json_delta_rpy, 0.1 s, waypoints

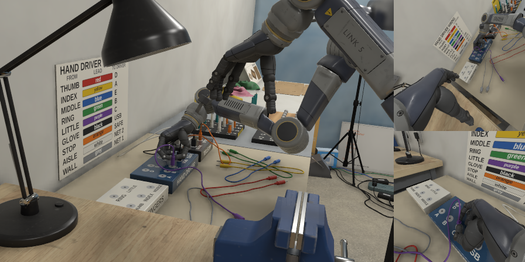R 571 -245 56, 0 56 -83, 100 0 0, 0, tips 17 35 105, 21 57 108, 6 43 71, -10 40 64, -21 39 57. L 480 168 338, 5 2 -100, -59 81 -2, 96, tips 15 12 123, 21 -106 124, 4 -106 125, -13 -107 122, -28 -104 102. Base. Camera 695 927 500, -15 -95 -28, -99 14 6

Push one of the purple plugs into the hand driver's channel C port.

{"right": {"position": {"x": 0.0, "y": 0.1, "z": -0.1}, "rotation": {"roll": 0.2, "pitch": 0.5, "yaw": -0.2}, "thumb": {"thumb_x": 2.5, "thumb_y": 17.0, "thumb_z": -10.1}, "index": {"index_x": 1.5, "index_y": -18.3, "index_z": -12.0}, "middle": {"middle_x": 0.1, "middle_y": 0.1, "middle_z": -5.4}, "ring": {"ring_x": 0.1, "ring_y": 0.0, "ring_z": -5.3}, "little": {"little_x": 0.2, "little_y": 0.8, "little_z": -4.1}}, "left": {"position": {"x": 0.3, "y": -0.1, "z": -0.1}, "rotation": {"roll": 0.1, "pitch": 0.1, "yaw": 0.6}}}
